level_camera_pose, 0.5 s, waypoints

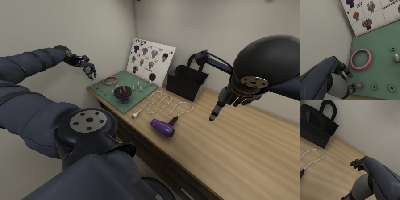R 241 261 227, 0 100 0, 76 0 65, 96, tips 15 -12 123, 21 106 124, 4 106 125, -13 107 122, -28 104 102. L -394 378 612, 1 100 0, -18 0 -98, 8, tips 15 -31 124, 15 -63 125, 6 -43 74, -10 -40 66, -21 -39 59. Base. Head 49 44. Camera 496, 0 70 71, 100 0 0
R560565307500600500576500565096t500500500i500500500m500500500r500500500l500500500 L401594403501600500482500402008t500500500i500500500m500500500r500500500l500500500 B500500500 E500500

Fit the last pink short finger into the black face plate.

L397609406500600500476500403008i499500500l500500499 B501500500
